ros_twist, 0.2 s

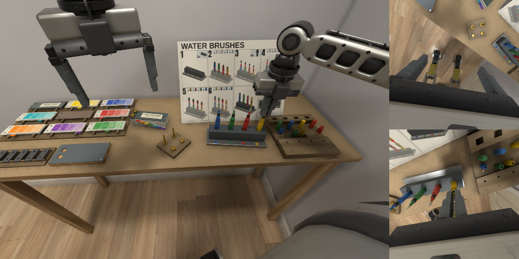R 383 -398 131, 0 0 -100, -47 -88 0, 7. L 403 -15 292, 0 0 -100, 0 -100 0, 110. Camera 114 -33 448, 65 -29 -71, -41 -91 0

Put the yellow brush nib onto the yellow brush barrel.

right_twist: {linear: {x: 0.000, y: 0.000, z: 0.000}, angular: {x: 0.00, y: 0.00, z: 0.00}}
right_gripper: {position: 0.022}
left_twist: {linear: {x: 0.000, y: 0.000, z: 0.000}, angular: {x: 0.00, y: 0.00, z: 0.00}}
left_gripper: {position: 0.110}
